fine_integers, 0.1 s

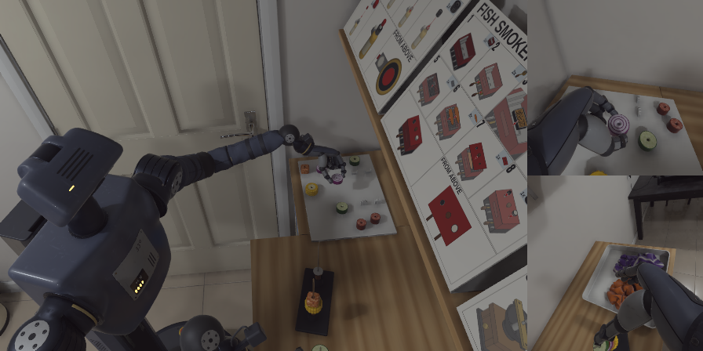R 540 -147 1177, 57 51 -64, 44 -85 -28, 96, tips 15 -12 123, 21 106 124, 4 106 125, -13 107 122, -28 104 102. L 481 601 946, 45 -46 -77, -72 -69 -1, 20, tips 15 -22 124, 15 -71 125, 7 -44 67, -10 -40 59, -21 -40 54. Base. Camera 594 -372 1967, -25 65 -72, 96 28 -8
53989,-14710,117703,-24636,-4402,-9945,9600,1495,-1196,12309,2112,10565,12424,395,10618,12530,-1255,10668,12163,-2816,10436,10223,48130,60107,94584,25044,-10761,9159,1982,1537,-2250,12421,1520,-7102,12531,653,-4362,6689,-986,-4021,5944,-2127,-3966,5407,0,0,0

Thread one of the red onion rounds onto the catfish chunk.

54013,-14732,117685,-24636,-4405,-9938,9600,1493,-1193,12310,2112,10562,12425,394,10616,12531,-1256,10666,12164,-2816,10434,10224,49503,56665,98501,25010,-10770,9155,429,1629,-3302,12221,1668,-6002,12334,653,-4362,6390,-991,-4077,5768,-2130,-4075,5207,-1,3,2
